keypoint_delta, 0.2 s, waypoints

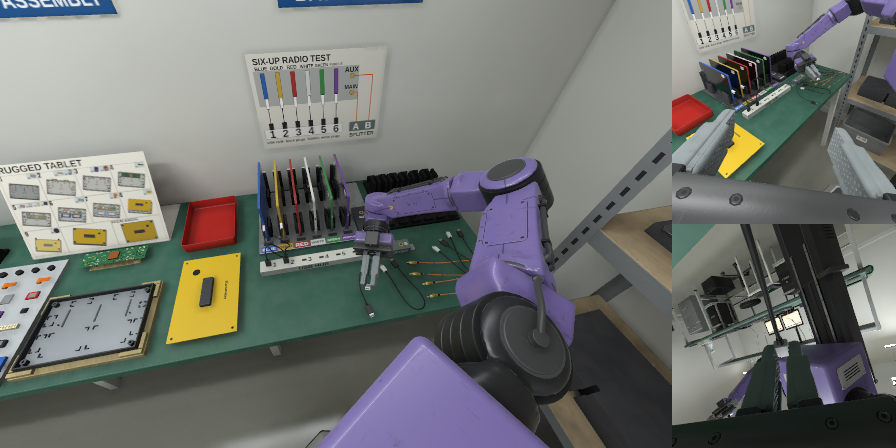R 78 571 345, -19 28 -94, 95 -17 -25, 12. L -384 347 21, 62 29 73, 72 18 -67, 94. Base. Head -42 47. Camera 1534, 0 73 68, 100 0 0

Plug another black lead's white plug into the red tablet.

R500530518404411551371401545 L500500499501500500501500501 B500500500
